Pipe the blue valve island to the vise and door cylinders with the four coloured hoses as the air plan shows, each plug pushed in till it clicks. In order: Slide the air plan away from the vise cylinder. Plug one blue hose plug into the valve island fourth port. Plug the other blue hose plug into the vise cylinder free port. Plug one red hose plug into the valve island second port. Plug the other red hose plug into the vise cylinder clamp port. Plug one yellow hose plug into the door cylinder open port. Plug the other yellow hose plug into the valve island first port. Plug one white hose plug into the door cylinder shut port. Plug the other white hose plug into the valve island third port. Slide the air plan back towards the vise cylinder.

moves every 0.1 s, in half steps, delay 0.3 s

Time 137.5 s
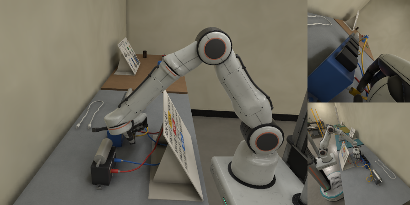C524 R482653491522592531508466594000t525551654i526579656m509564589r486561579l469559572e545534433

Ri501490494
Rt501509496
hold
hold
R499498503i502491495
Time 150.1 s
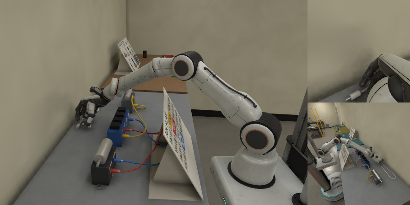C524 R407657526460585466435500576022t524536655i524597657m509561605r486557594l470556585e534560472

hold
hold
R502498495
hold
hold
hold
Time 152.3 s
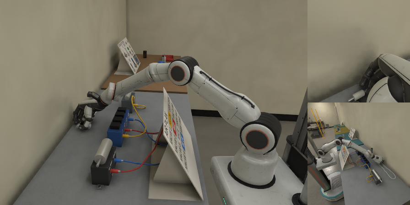C524 R403662526460585466436500576022t524536655i524597657m509561605r486557594l470556585e531566473

hold
hold
R503496497
hold
hold
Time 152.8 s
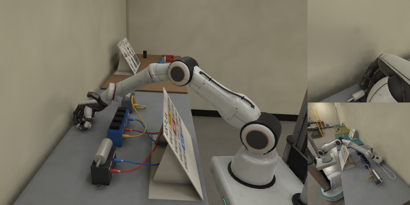C524 R403663526460585466436500576022t524536655i524597656m509561605r486557594l470556585e531566473

Rt500504500i500497500
Rt500505500i500495500
R502500499t500505500
Ri500495500
R503498497i500495500
R503498497t500501500i501495500
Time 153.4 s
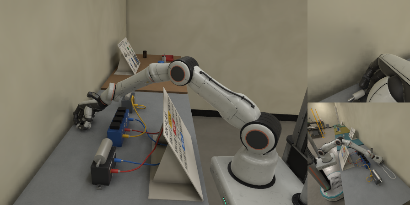C524 R403662526460585466436500576017t524540655i524594657m509561605r486557594l470556585e531566473

Rt500502500i501495500
Rt500503500i501495500
Rt500504500i500498500
Rt500500499i500499499
Rt501510496i502489495m500501498r500500498l500500498
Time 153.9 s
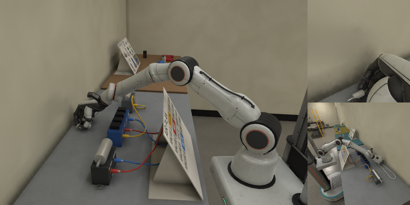C524 R404663526460585466436500576010t524543655i525587657m509561605r486557594l470556585e531566473

Rt502519491i504481490m500500495r500500496l501500496
Rt503524489i504477488r500500496
Rt503523490i503481490m500500495r500500496l501501496
Rt502522489i502481490m500500496r500500496l501501496
Rt502519491i502484492m500500496r500501496
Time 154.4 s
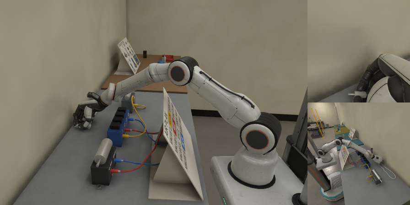C524 R403663526460585466436500576001t525549653i528579654m509562601r486557591l470556582e531566473

Rt501515493i502486494m500500496r500501496l500501497
Rt501516492i502485493m500500496r500501496l500501497
Rt501513494i502489495m500500496r499501496l500501497
Rt501515493i502487494m500500496r499501496l500501497
Rt502517491i503485492m500501497r499501497
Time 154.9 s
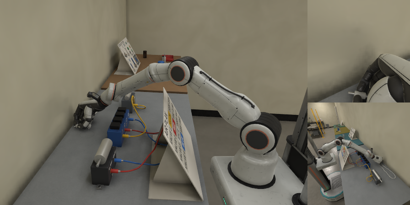C524 R404662526460585466436500576000t525550655i526579655m509562595r486558585l470557576e531566473

Rt502520490i504482491m500502498r500502498l500501498
Rt502522488i504480489m500502498l500501499
Rt503525486i505478487r500502499
Rr499502499
R506488500
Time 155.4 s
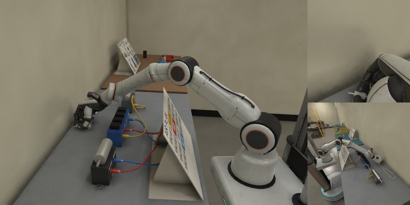C524 R403662526460585466436500576000t525550655i526578656m509563590r486559580l469559572e531566473

R518466502
R533444509498502501500t502524487i504479487
R551432522495506498500t501519490i503483490
R566432533494510496500t502521489i504481489
R572432540492510496500t502524487i502479487
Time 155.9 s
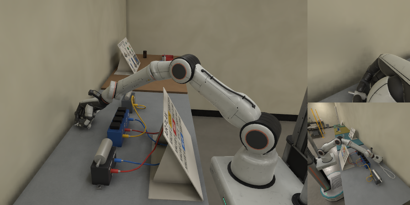C524 R406658526459585466436500577000t526550655i526578656m509564588r485561579l469560572e532563473

R576434540492510496500t502525486i501478486
R578436539492512495500
R580438539493512494500
R583440542493512494500
R585444539493514494500
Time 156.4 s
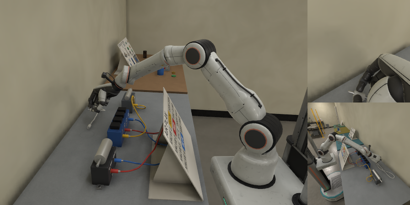C524 R426639536457583464445507583000t525551655i527578656m509564588r485561579l469560572e547546472

R587446540493514494500
R590450542493514494500
R590458544493516494500
R591466545493518494500
R593474551493520494500
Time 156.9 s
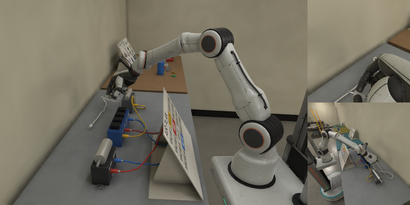C524 R446626546456583466456513589000t525551655i527578656m509564588r485561579l469560572e558537470

R590484559492520496500
R586494566492520496500
R577506572494522496500
R568522575494522496500
R555540574495522498500t503521489i504479487
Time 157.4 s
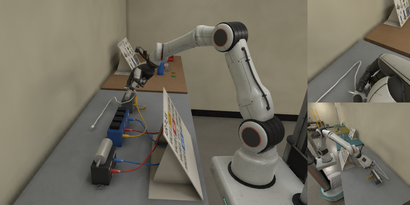C524 R470620560452582468473521594000t525551655i527578656m509564588r485561579l469560572e569531469

R543556571495522498500t502518491i503482489r500501499l500500499
R533568567495520498500t502516492i503484490
R525578561495520498500t502519490i504482488
R512578551497518497500t502521489i504479487l501500501
R503574544499514498500t502524487i505477485r500500501
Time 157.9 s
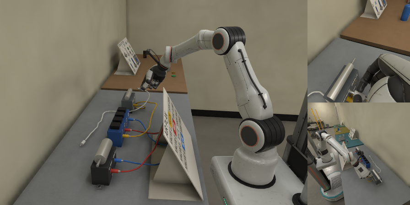C524 R485630581448581473493528596000t526551655i526578656m509564588r486561579l468560572e571536478

R496566531500510500500
R497554516
R499536504502504499500
R499516498
Rt501520489i504480487r500500499l500500499
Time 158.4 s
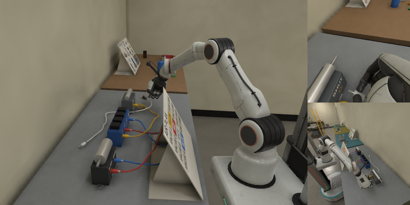C524 R487651593445580475504532595000t526551655i526578656m509564588r486562579l469560572e567549490

R501498497t500516492i503484490m500501498r499501498l500501498
Rt499511495i502488493
Rt499510495i498489493m500500499l501500500
Rt502510495m500500501
Rt502513494i502487492m500499502r500499501l501499501
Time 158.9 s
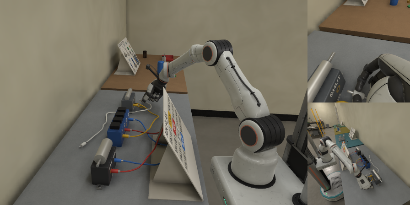C524 R487654593445580477506531595000t526550655i533578656m509565587r485562578l468560571e566551492

Rt501510496i502489494
R496498499502496493500t501510496
R487498500501492485500
R480498499499492479500t502511495i503488493
R480498499500492477500t502512495i503487492l501500501
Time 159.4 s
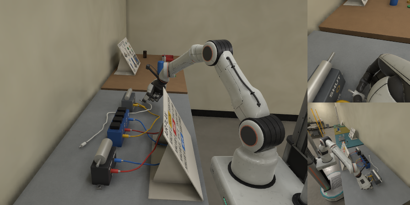C524 R487654593446581477506531595000t525550655i526578656m509564589r485561579l468560571e566551491

R481498501500490477500t502515494i503485491
R483498500498490477500t502517492i502483489
R487498498500492483500t502520491i503480487
Rt503522489i503478485
Rt503523488i503477484
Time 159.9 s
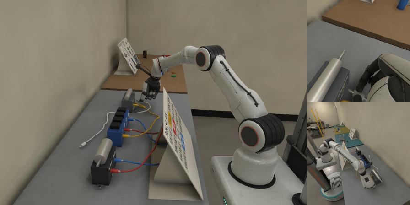C524 R484655594465589472504531595000t525551655i528578657m509564589r485561579l468559572e560557493

hold
R502498499t503520490i505479486
Rt503516493i504483489m500501498r500501498l500501498
Rt502512495i503487492m500501497
Rt501509496i502489493m500501499
Rm500500501l501500501
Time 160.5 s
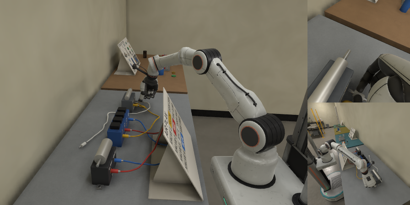C524 R483655594471591471503531595000t525551655i526578656m509564589r485561579l468559572e557561494

hold
Rr500500501l501499501
hold
hold
hold
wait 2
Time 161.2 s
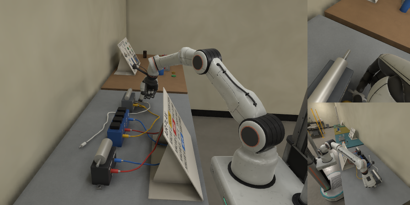C524 R483655594471591471503531595000t525550655i526578656m509565588r486562579l468560571e557561494

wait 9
Ri502488492m500499501l501500501
hold
hold
hold
hold
hold
R499498498
R497496497
R495496498
R493496498
R493498498t501511496i503487491
R495498498t501509497i503488492
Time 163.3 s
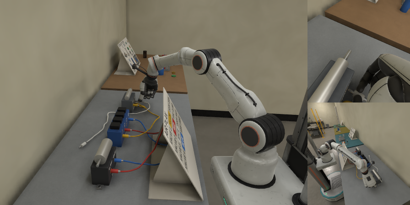C524 R482655594471591471503531595000t525550655i526578656m509564589r486562579l469560572e556561494

R497498499t501511497i503487492
Rt502513495i503485490
Rt501510497i501488492
Rt501512495i501486490
Rt502514494i502484489
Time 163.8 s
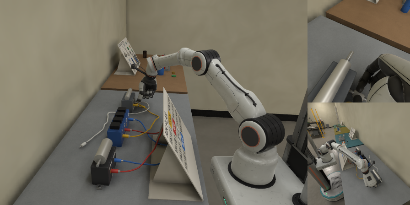C524 R481655594471591471503531595000t525550655i528578656m509564589r486562579l469560572e556562495

Rt502517493i504482488
Rt503521491i505479485
R493498498t503523489i504477483
R489498498t503521491i505479485
R484498497t503523489i505477483
